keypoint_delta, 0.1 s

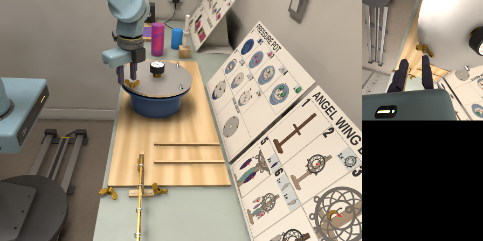R -108 389 704, 0 100 0, 70 0 72, 31. Base. Camera 549, 5 60 79, 100 -8 0

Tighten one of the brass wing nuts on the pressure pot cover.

R500500500520500488480500512 B500500500
